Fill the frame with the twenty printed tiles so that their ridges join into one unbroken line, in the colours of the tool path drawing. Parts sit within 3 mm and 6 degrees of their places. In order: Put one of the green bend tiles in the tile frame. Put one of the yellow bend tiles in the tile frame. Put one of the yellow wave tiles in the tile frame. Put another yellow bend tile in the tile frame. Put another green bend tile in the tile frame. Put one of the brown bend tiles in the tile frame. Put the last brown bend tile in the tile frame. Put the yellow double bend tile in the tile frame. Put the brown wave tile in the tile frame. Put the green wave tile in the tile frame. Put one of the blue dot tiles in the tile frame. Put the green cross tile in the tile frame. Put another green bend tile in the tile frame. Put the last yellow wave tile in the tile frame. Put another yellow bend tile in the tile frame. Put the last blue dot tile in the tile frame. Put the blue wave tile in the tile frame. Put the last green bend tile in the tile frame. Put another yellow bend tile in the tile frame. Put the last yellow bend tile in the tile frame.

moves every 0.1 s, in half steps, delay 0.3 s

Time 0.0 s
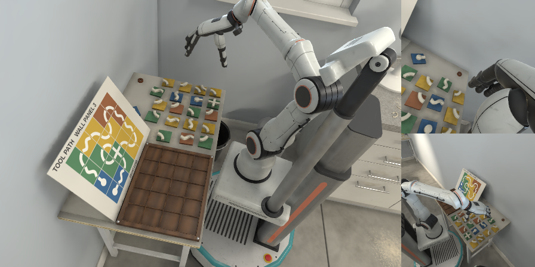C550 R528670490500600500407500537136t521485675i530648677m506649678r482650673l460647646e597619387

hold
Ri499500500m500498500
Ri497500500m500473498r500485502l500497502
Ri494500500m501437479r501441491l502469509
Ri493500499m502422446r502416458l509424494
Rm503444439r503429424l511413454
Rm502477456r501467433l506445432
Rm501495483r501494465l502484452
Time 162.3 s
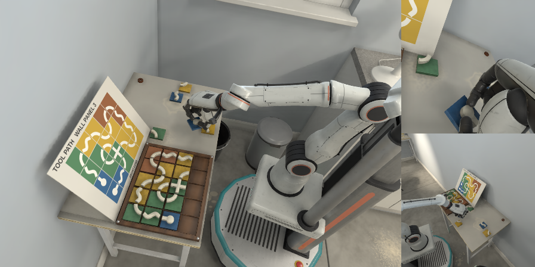C550 R522718438494600507424492564009t524544654i525586657m509564589r486560580l469560572e652631397

R498504370496464498500
R498502370496462498500
R498502373494462499500
R495502372494464499500
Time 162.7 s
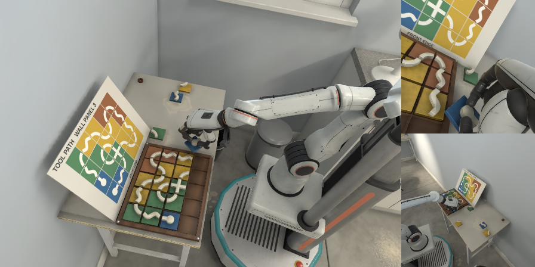C550 R520718410493600505409492541009t524544654i525586657m509564589r486560580l469560572e657632403

R495502372494464499500
R495500372494462499500
R497502376494464499500
R495506375494464499500
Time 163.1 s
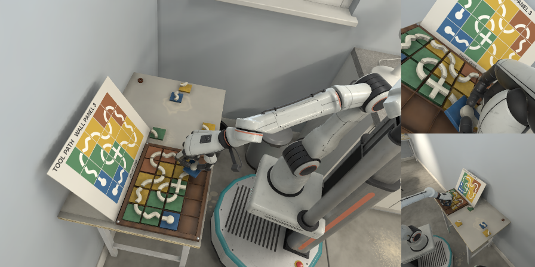C550 R519719382493600503401493515009t524544654i525586657m509564589r486560580l469560572e653632409

R495510380494464499500
R497514398494470499500
R498514423494478499500
R498510451494486499500t502507498r500501499
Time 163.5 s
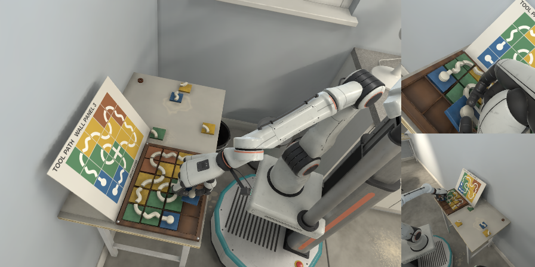C550 R518719354493600501401493488009t524544654i525586657m509564589r486560580l469560572e642629409

R498506478496494501500
R499502493
hold
hold
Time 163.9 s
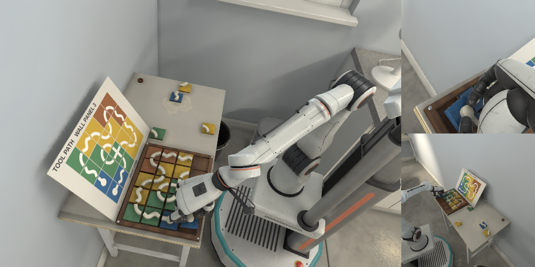C550 R517722336494600499405494471009t524544654i525586657m509564589r486560580l469560572e633628405

hold
hold
hold
R501500504
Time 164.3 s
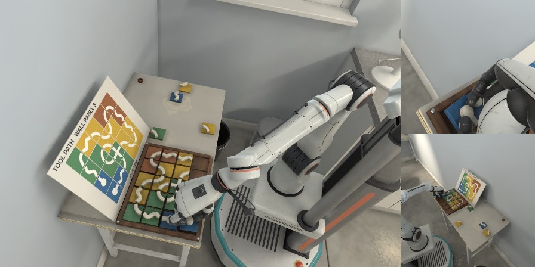C550 R517723335494600498405493470009t525544654i525586657m509564589r486561579l469560572e633628404

hold
hold
hold
R501502502499504498500
R501508502500508497500
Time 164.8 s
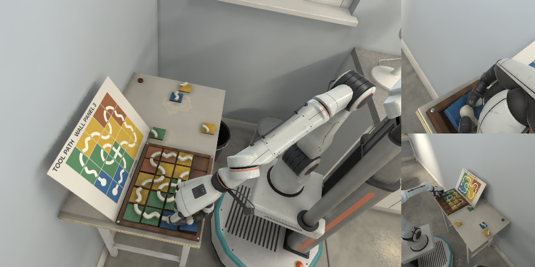C550 R517723335494600498405493470009t525544654i525586657m509564589r486561579l469560572e633628405

R501512502500508497500
R501514502
R501514502500502500500
R501512502
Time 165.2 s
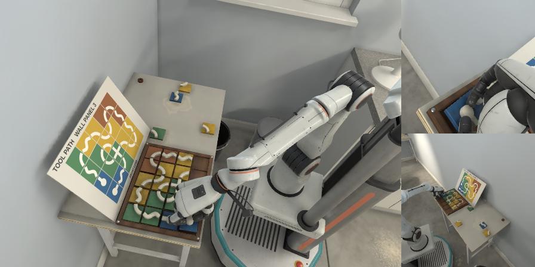C550 R517725335495600498404495474009t525544654i525586657m509564589r486561579l469560572e632628404

R501510502
R501506502t501505498i501495498
R497504500t500502499i500498499
R496504498t500499500i500501500
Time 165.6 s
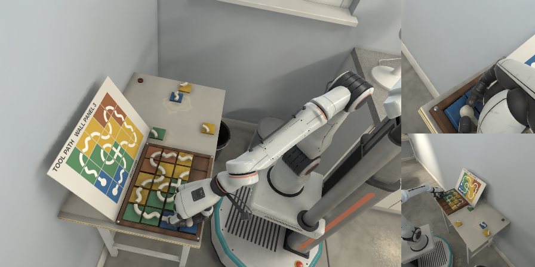C550 R517728335495600498403495475009t525544654i525586657m509564589r486561579l469560572e631628403

R496502498t500498500
Rt500498500i500502500
Rt500498500i500503500
Rt500496500i499504500
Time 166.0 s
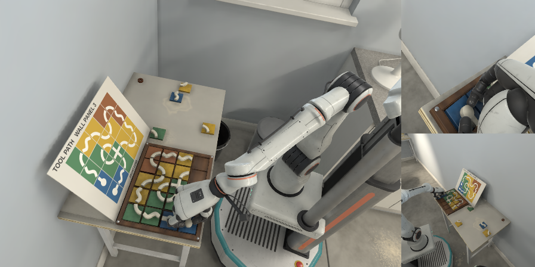C550 R516729335495600498403495475011t525543654i525587657m509564589r486561579l469560572e630628402

hold
Rt500497500
R501494502t500498500i500501500
R502488503
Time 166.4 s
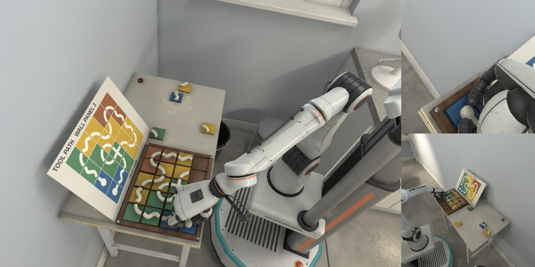C550 R516729335495600498403495475016t524540654i525591657m509564589r486561579l469560572e630628402

R501476507t500501501i500501500m500499505r500499502l501498503
R499466516t500502501i500501500m500499508r500498505l500498505
R497462535500498500500t500507501i501495500m500498515r500497514l501496512
R493464563500496500500t500506500
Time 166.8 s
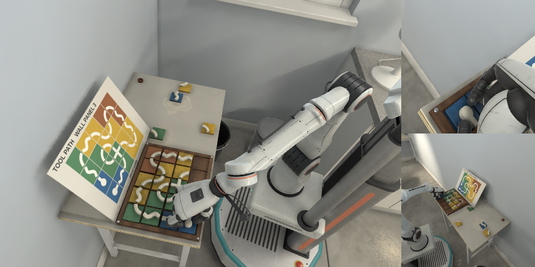C550 R516728335495600498403495475019t524537654i525592657m509564590r486561579l469560572e630628403

R488472590500496500500
R486482609500496500500t500502500i500498500
R485492621500496500500
R485500625500494500500t500502500
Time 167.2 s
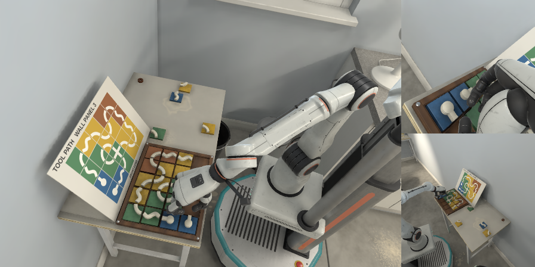C550 R515720345495600498404495473010t525544655i525588657m509561605r486557593l470555584e636628405

R485502625503494500500t500499499i500498499
R485502628503494500500t500502498i500496498m500500498r500500498l501501498
R484498626503494500500t500500499i500499500m500500501r500500501l501500500
R484498626503494500500t500503499i500498499m500500499r500500499l500500499
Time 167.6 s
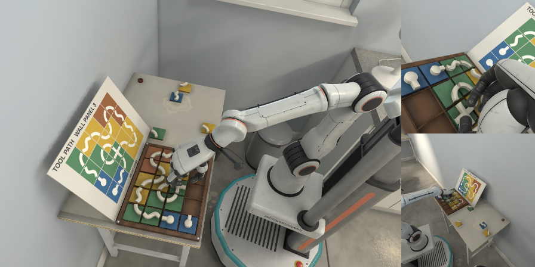C550 R512719371495600496405494470007t525546655i525587657m509562605r486557593l470555585e643629404

R484500626t500501501i500502501m500500502r500500501l500500501
R483502629504496499500
R487502627503494498500r500500501
R488502625502494499500
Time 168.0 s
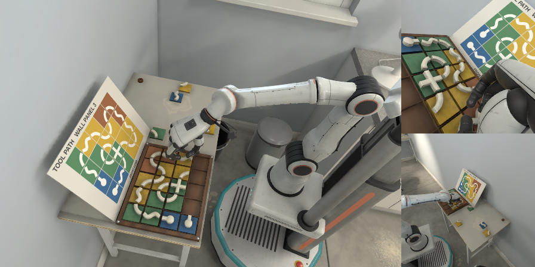C550 R509718399494600496406493465005t525547653i525585656m509561604r486557593l470555584e640629400

R487502627503494500500
R484502623504494499500
R484502623503494498500
R486502622502494499500
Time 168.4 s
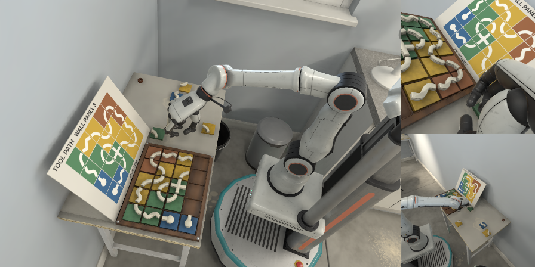C550 R506718426494600496408493461006t525547654i525587657m509561606r486557594l470556584e628628402

R487502627502496499500
R485504625502496499500
R484508626503494500500
R485514621503494500500
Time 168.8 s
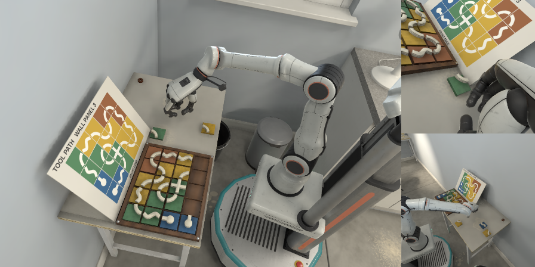C550 R503719454494600496410493457006t525547654i525587657m509561606r486557594l470556584e614630412

R487518611503496500500
R488520590
R492518562503498500500
R496512534
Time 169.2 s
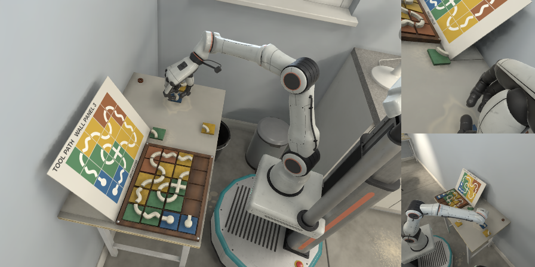C550 R500721481494600496412493453006t525547654i525587657m509561606r486557594l470556584e602637429

R497506512
hold
hold
R502498499500500500500
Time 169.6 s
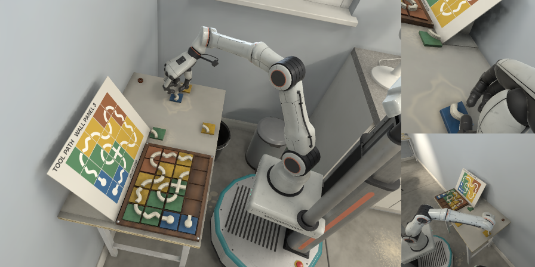C550 R498725493494600496413493452006t525547654i525587657m509561606r486557594l470556584e595644440

hold
hold
hold
hold
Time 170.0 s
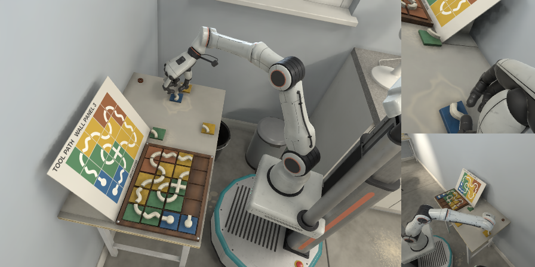C550 R498725493494600496413493452006t525547654i525587657m509561606r486557594l470556584e595644440

R502498496
hold
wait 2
R500506497
R502516496
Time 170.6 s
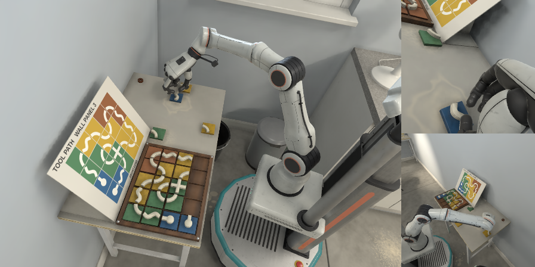C550 R498725493494600496413493452006t525547654i525587657m509561606r486557594l470556584e595644440

R502522496500498500500
R502520499
R500516500
R502512499t500503500i500497500
R502508499t500505500i500495500
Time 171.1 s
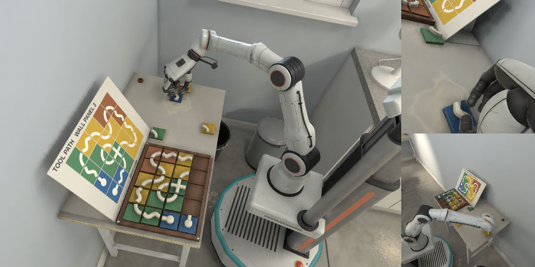C550 R498728493495600496413493451006t525547654i525587657m509561606r486557594l470556584e595644440

R502504499i500495500
Rt500499500i501495500
Ri501495500
Rt500500499i500498499m500501499
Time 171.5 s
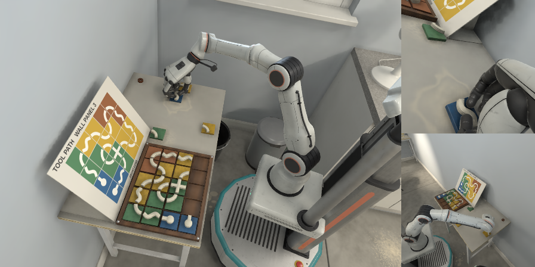C550 R498731493494600496413493451002t525549654i525585657m509561606r486557594l470556584e594645441

Rt500504498i500497497m500500497r500500497l500500498
Rt501507497i501495496m500499495r500500496l501500496
Rm500500495r500500496
R502496499t501507498i501494498m500500495r500500496l501501496
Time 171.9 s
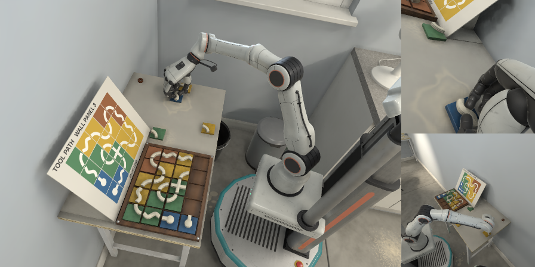C550 R498731493494600496413493451001t525549654i526580657m509561606r486557594l470556584e594645441

R502488499m500500495r500500496l501501496
R500476497m500500496r500501496
R501462494t500507497i501493497m500500496r500501496l500501497
R503454490m500500496r500501496l500501497
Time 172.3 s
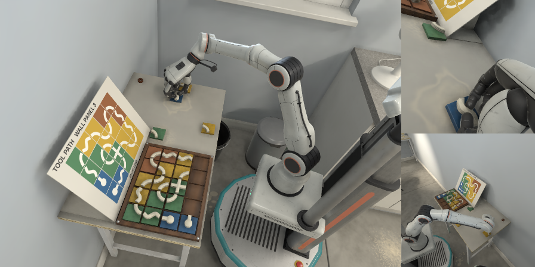C550 R498732493494600496413493451000t525551654i526580656m509562600r486557589l470556580e594645441

R505452474m500500496r499501496l500501497
R509458450m500501496r499501496l500501497
R515474418
R519486394m500502498r500502498l500501498
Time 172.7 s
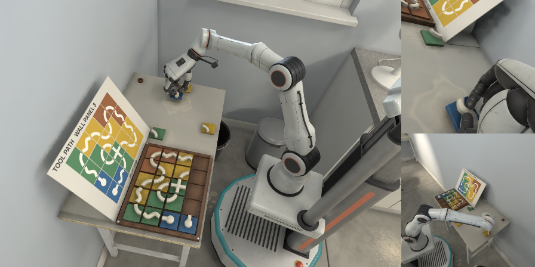C550 R498725492494600497413493451000t524551654i526580656m509562594r486558584l470558576e595643439

R521494377
R522494374
R522496372
R524496370
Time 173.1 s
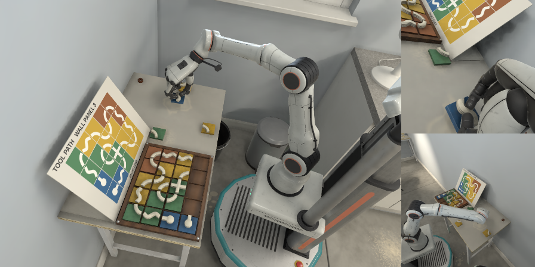C550 R501719475494600497413493451000t524551654i526580656m509563590r486559580l469559573e603636427

R522496372
R522496372498502501500
R524496370
R525496372
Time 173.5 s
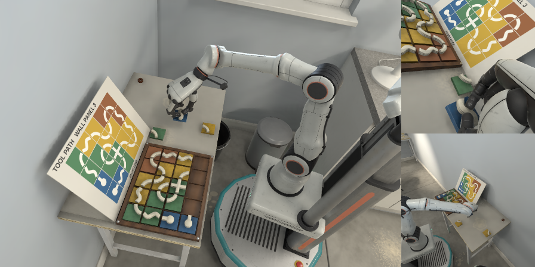C550 R505719447494600497413494451000t524551654i526580656m509564590r486560580l469559572e615629411

R524496370
R522496372
R521498370497500500500
R521498373
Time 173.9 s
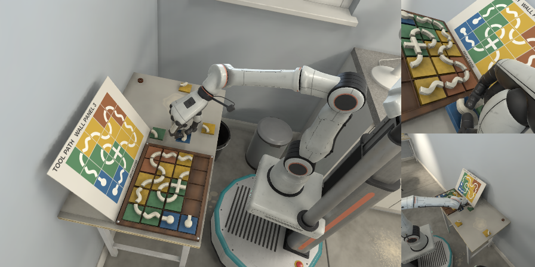C550 R509718419494600498412494452000t524551654i526580656m509564590r486560580l469559572e630628401

R522498372
R523498373
R523504376
R521510383
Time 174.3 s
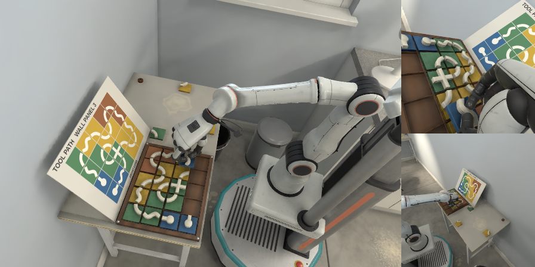C550 R514718390495600498412494453000t524551654i526580656m509564590r486560580l469559572e642629400

R517512401
R512512420
R508508451
R503504478
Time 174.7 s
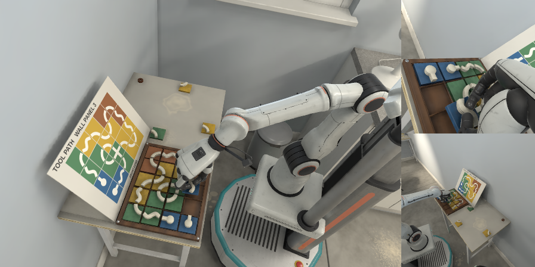C550 R518720363495600498412494453000t524551654i526580656m509564590r486560580l469559572e645629405

R501500494
hold
hold
hold
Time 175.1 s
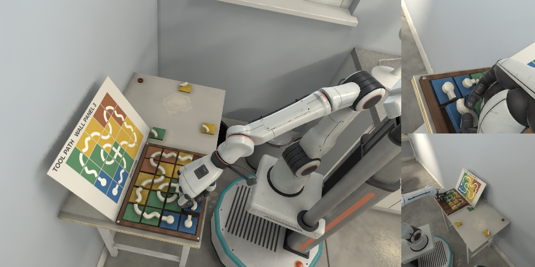C550 R520722351494600498412494453000t524551654i526580656m509564590r486560580l469559572e642629407

hold
hold
R500500503
hold
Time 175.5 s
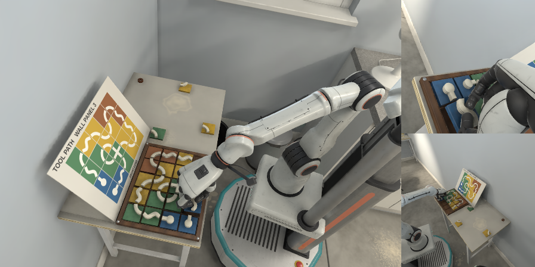C550 R520722351494600497412493453000t524551654i526580656m509564590r486560580l469559572e642629407

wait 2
R500504503499504498500
R500510503498508497500
R500516503498506497500
R501518502499504498500
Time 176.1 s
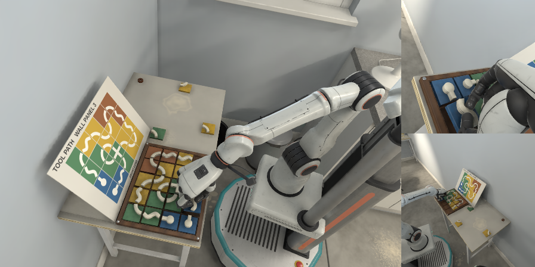C550 R520722351494600497412493453000t524551654i526580656m509564590r486560580l469559572e642629406

R501518502
R501514502
R501510502
R501508502t501506498i501495498
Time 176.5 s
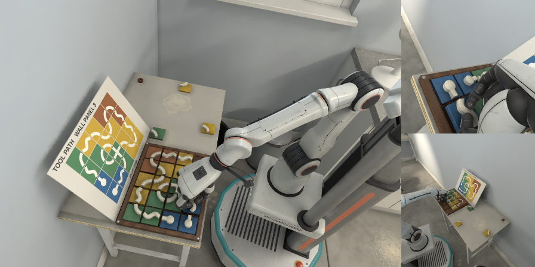C550 R519726351496600495410495457000t524551654i526580656m509564590r486560580l469559572e641629406

R499506498t500502499i500498499
R496504498t500499500i500501500
R496502498t500498500
Rt500498500i500502500
